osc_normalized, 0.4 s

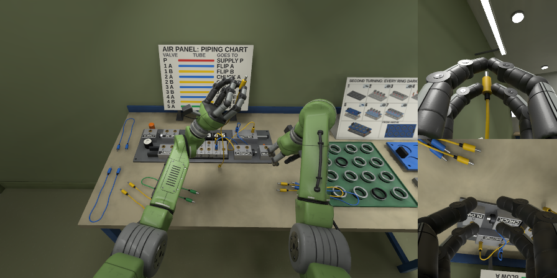R 576 -256 176, 25 7 -97, -26 97 1, 22, tips 19 -19 147, 18 19 147, -18 19 146, -18 -19 147. L 596 -72 455, 16 -59 79, -94 -33 -5, 0, tips 18 6 146, 18 -6 146, -18 -12 147, -18 12 147. Base. Head 0 46. Camera 115 -1 747, 70 0 -72, 0 -100 0

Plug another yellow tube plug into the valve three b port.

[-0.008, 0.013, -0.009, 0.001, -0.005, 0.007, 0.65, 0.000, 0.000, 0.000, 0.000, 0.000, 0.000, 0.000, 0.000, 0.000, 0.000, 0.000, 0.000, 0.000, 0.004, 0.001, 0.000, 0.000, 0.000, 1.00, 0.000, 0.000, 0.000, 0.000, 0.000, 0.000, 0.000, 0.000, 0.000, 0.000, 0.000, 0.000, 0.000, 0.000, 0.000, 0.000, 0.000]
